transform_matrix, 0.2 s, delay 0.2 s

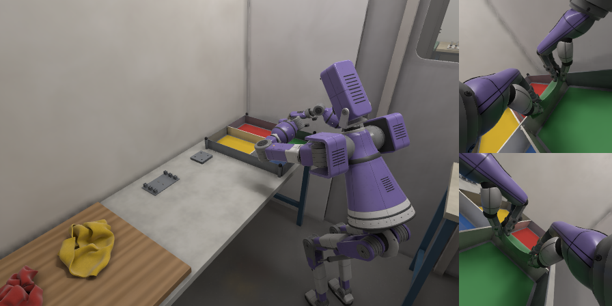R 665 -88 915, 28 27 -92, 68 63 39, 1, tips 16 34 126, 22 51 126, 4 50 127, -13 47 122. L 623 -5 915, 39 -5 -92, -91 12 -39, 1, tips 16 -33 126, 21 -49 125, 4 -50 126, -13 -48 122. Base. Camera -684 1008 1760, 77 -37 -52, -45 -89 -2
right matrix: -0.681 0.675 0.284 0.665 0.732 0.625 0.269 -0.088 0.004 0.391 -0.920 0.915; gripper: 0.001; thumb: 0.016 0.034 0.126; index: 0.022 0.051 0.126; middle: 0.004 0.050 0.127; ring: -0.013 0.047 0.122
left matrix: -0.131 -0.912 0.388 0.623 -0.991 0.119 -0.054 -0.005 0.003 -0.392 -0.920 0.915; gripper: 0.001; thumb: 0.016 -0.033 0.126; index: 0.021 -0.049 0.125; middle: 0.004 -0.050 0.126; ring: -0.013 -0.048 0.122
base: 0.000 0.000 0.000

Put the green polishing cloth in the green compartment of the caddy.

right matrix: -0.687 0.689 0.230 0.650 0.726 0.651 0.221 -0.096 0.003 0.319 -0.948 0.900; thumb: 0.015 0.049 0.122; index: 0.021 0.044 0.123; middle: 0.004 0.045 0.124
left matrix: -0.130 -0.939 0.317 0.607 -0.991 0.124 -0.040 -0.013 -0.001 -0.320 -0.948 0.902; gripper: 0.000; thumb: 0.016 -0.048 0.122; index: 0.021 -0.043 0.123; middle: 0.005 -0.047 0.125; ring: -0.013 -0.047 0.122
